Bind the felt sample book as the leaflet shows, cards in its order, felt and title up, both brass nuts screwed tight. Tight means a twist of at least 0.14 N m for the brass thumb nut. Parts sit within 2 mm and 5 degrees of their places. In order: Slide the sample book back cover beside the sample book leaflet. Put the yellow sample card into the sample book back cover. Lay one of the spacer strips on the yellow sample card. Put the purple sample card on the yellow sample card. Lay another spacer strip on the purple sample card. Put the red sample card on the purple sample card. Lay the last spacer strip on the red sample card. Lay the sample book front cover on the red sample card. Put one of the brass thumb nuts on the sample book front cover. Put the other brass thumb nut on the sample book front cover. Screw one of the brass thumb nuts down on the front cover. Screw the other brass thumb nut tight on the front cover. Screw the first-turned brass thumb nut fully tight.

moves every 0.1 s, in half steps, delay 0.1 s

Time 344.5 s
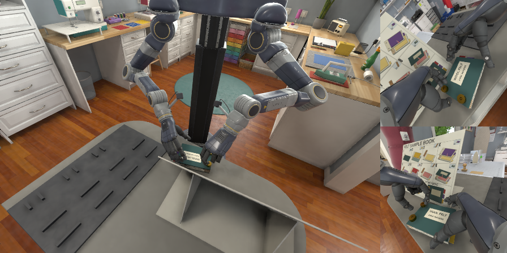C543 R507638362567572479482489402096t515487622i521607624m504608625r487608621l472604602e435613464 L531637350500600501564500576036t515479625i524428625m506428625r490459566l479461560e624593393

L500500500498400500500
L500500500500398498500e410546483
L500500502500398498500e401530475
L502500502501416496500e414518480
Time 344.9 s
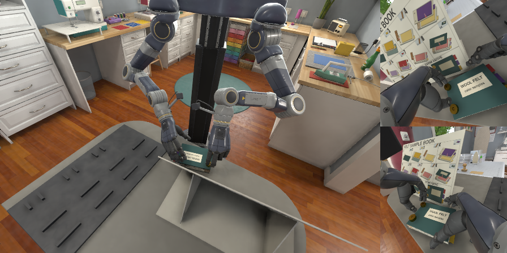C543 R507638362567572479482488402096t515487622i521607624m504608625r487608621l472604602e435613464 L531637350498600500495500600036t515479625i524428625m506428625r490459566l479461560e606604391

L504502503501456496500e453508489
L504502503
hold
L502500502500500500500
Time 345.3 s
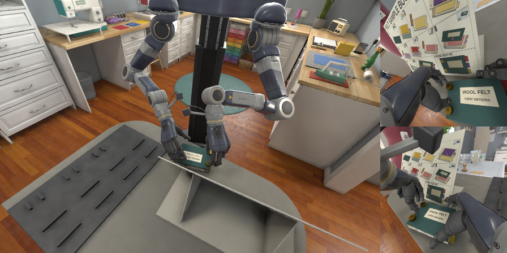C543 R507638362567572479482488402096t515487622i521607624m504608625r487608621l472604602e435613464 L531637350500600500476500597036t515479625i524428625m506428625r490459566l479461560e600605389

hold
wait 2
Ri501500500m501499500r500493501l500501500
Ri502499500r500464498l501483506
Rm502499500r502437474l505452500
